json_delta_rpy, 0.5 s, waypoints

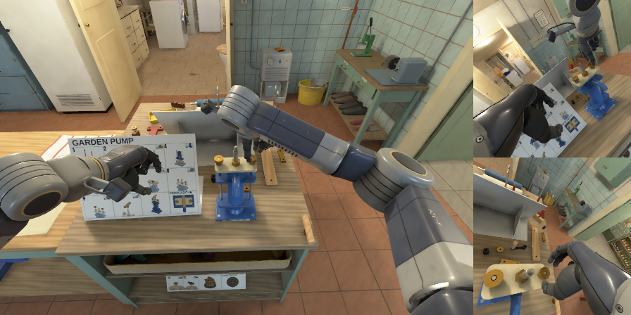R 592 -48 289, -1 0 -100, 86 -51 0, 39, tips 15 21 124, 24 74 125, 6 75 125, -10 40 65, -21 39 59. L 455 198 331, 26 -18 -95, -93 24 -29, 24, tips 15 -19 124, 15 -74 125, 7 -43 75, -10 -40 66, -22 -39 59. Base. Head 0 43. Camera 117 2 716, 73 0 -68, 0 -100 0

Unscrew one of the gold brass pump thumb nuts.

{"right": {"position": {"x": -0.5, "y": 2.4, "z": -22.9}, "rotation": {"roll": 0.2, "pitch": -0.1, "yaw": 0.5}, "grip": 0.44, "thumb": {"thumb_x": -0.4, "thumb_y": -1.8, "thumb_z": -0.2}, "index": {"index_x": 0.0, "index_y": 1.2, "index_z": -0.1}, "middle": {"middle_x": 0.0, "middle_y": 0.8, "middle_z": -0.5}, "ring": {"ring_x": 0.0, "ring_y": 0.0, "ring_z": -0.1}, "little": {"little_x": 0.2, "little_y": 0.0, "little_z": 0.4}}, "left": {"position": {"x": 0.1, "y": -0.1, "z": 0.0}, "thumb": {"thumb_x": 0.1, "thumb_y": -0.6, "thumb_z": 0.0}, "index": {"index_x": 0.0, "index_y": 0.1, "index_z": 0.0}, "middle": {"middle_x": 0.0, "middle_y": 0.0, "middle_z": 0.1}, "ring": {"ring_x": 0.0, "ring_y": 0.1, "ring_z": 0.0}, "little": {"little_x": 0.5, "little_y": 0.1, "little_z": -0.9}}, "base": {"forward": 0.1, "left": -0.1, "turn_left": 0.0}, "head": {"pan": -0.3, "tilt": -0.1}}
